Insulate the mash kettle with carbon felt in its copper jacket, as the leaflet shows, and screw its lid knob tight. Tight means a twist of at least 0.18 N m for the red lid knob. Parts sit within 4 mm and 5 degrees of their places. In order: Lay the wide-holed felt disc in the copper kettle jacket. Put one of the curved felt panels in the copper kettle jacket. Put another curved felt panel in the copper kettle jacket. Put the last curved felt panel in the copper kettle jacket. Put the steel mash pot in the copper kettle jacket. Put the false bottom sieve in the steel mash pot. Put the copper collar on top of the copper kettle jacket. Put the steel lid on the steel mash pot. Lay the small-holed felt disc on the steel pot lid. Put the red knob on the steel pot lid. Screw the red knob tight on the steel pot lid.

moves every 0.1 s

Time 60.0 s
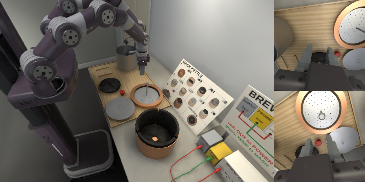C544 R508648446500600501513501401036e465547411 L503647488499600501513501401036e452545474

L495500510499500499500 B500548550
B499556558
B498559561
B499556559
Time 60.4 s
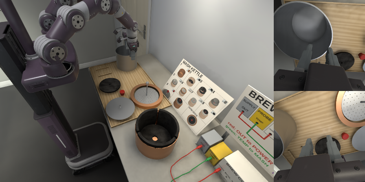C544 R491648493500600500530500404036e456547445 L479648534500600500529499404036e433545506

B499550554
B499541544
B500529531
B500515516
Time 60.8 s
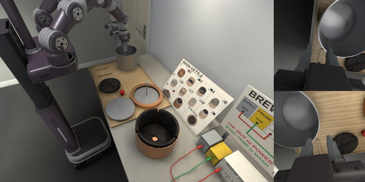C544 R476647519500600500540500408036e446547471 L459648558500600500540500408036e415545528

hold
hold
hold
R498499500
